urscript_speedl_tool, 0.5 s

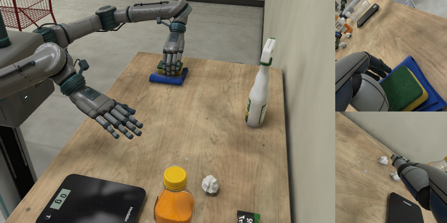R -150 530 651, 14 99 -8, 88 -16 -45, 27, tips 55 104 74, 27 141 91, 4 150 97, -17 141 93, -39 120 81. L 9 601 1146, 0 100 1, 27 -1 96, 88, tips 15 4 122, 21 -98 121, 4 -99 123, -13 -99 119, -28 -98 101. Camera 1529, 0 58 81, 100 0 0

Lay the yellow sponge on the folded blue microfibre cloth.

speedl(in_tool([0.000, 0.000, 0.000, 0.00, 0.00, 0.00]), a=5) # right
rq_move(182) # right
set_thumb([0.000, 0.000, 0.000]) # right
set_index([0.000, 0.000, 0.000]) # right
set_middle([0.000, 0.000, 0.000]) # right
set_ring([0.000, 0.000, 0.000]) # right
set_little([0.000, 0.000, 0.000]) # right
speedl(in_tool([0.049, 0.026, -0.172, 0.00, 0.00, 0.00]), a=5) # left
rq_move(14) # left
set_thumb([0.000, 0.000, 0.000]) # left
set_index([0.000, 0.000, 0.000]) # left
set_middle([0.000, 0.000, 0.000]) # left
set_ring([0.000, 0.000, 0.000]) # left
set_little([0.000, 0.000, 0.000]) # left
